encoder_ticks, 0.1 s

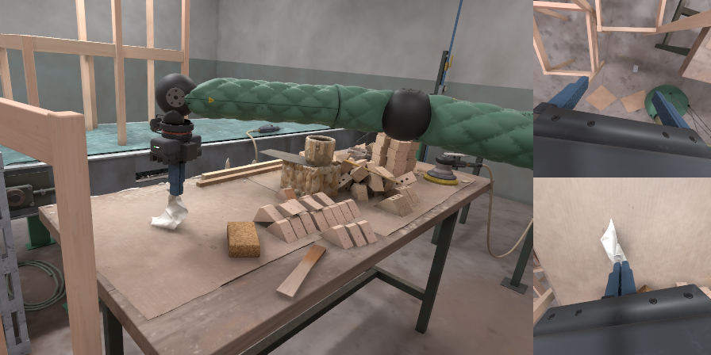R joints 96 -11 -93 45 -84 90 -140, 921 287 839, 0 0 -100, 26 -97 0, 2. L joints -53 87 74 104 93 -110 11, 559 735 951, 0 0 -100, 0 -100 0, 110. Torso joints 450. Camera 260 684 1125, 66 -69 -31, -70 -71 8
3135,1927,984,2555,1097,3071,454,2,1443,3035,2885,3227,3102,799,2177,110,450

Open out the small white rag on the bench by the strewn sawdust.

3118,1957,976,2584,1089,3056,452,0,1443,3035,2885,3226,3102,800,2176,110,450
